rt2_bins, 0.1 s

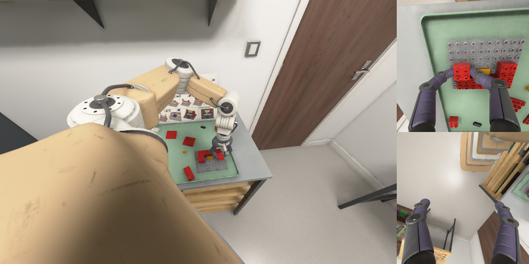R 282 -200 420, 0 0 -100, 0 100 0, 126, tips 0 -74 146, 0 74 147. L 357 334 45, 2 -1 -100, -91 42 -2, 26, tips 0 20 147, 0 -23 147. Base. Head 58 46. Camera 61 69 612, 37 59 -72, 84 -54 0

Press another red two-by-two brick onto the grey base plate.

0 128 128 128 128 128 128 0 128 128 128 128 128 128 128 128 127 128 128 128 233 128 128 128 128 128 128 128 128 128 128 128
